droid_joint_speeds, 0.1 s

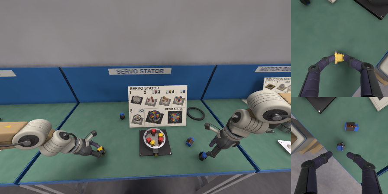R joints 112 57 -125 125 -63 -1 -163, 326 -326 121, 8 9 -99, 74 -67 -1, 37, tips 0 -27 146, 0 27 146. L joints 91 55 -123 121 -34 -21 -172, 369 247 54, 31 -31 -90, -71 -71 0, 17, tips 0 17 145, 0 -17 146. Torso joints 549. Base. Head -1 37. Camera 105 -2 613, 80 -2 -60, -2 -100 0

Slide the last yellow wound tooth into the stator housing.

[0.00, 0.00, 0.00, 0.00, 0.00, 0.00, 0.00, 0.70, 0.000, 0.000, 0.000, 0.000, 0.000, 0.000, 0.15, 0.04, 0.03, 0.12, -0.16, 0.04, 0.13, 0.99, 0.000, 0.000, 0.000, 0.000, 0.000, 0.000, 0.000, 0.000, 0.000, 0.00, 0.00, 0.00]
